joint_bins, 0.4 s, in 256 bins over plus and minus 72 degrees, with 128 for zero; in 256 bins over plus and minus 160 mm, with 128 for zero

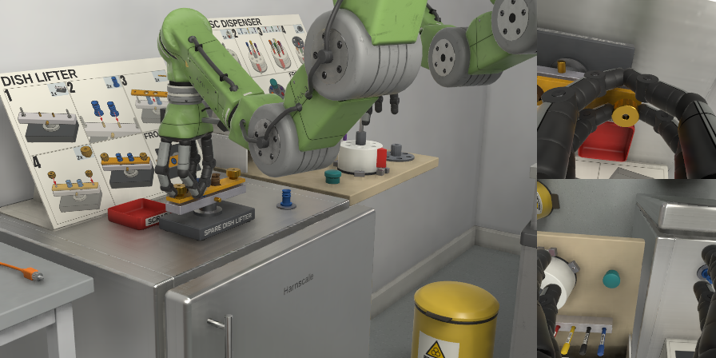R joints 36 -40 94 64 106 164 -20, 354 -394 173, 0 0 -100, 0 100 0, 126, tips 18 -74 147, 18 74 147, -18 74 147, -18 -74 147. L joints -22 15 19 84 106 164 41, 503 28 89, 0 0 -100, -5 100 0, 0, tips 19 2 145, 18 -7 146, -18 -17 146, -18 17 146. Torso joints 774. Base. Camera -213 927 422, 51 -82 -27, -85 -53 1

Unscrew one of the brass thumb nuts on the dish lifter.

128 128 128 128 128 128 128 255 128 128 128 128 128 128 128 128 128 128 128 128 128 128 128 129 128 128 130 0 128 128 128 128 128 128 128 128 128 128 128 128 128 128 128 128
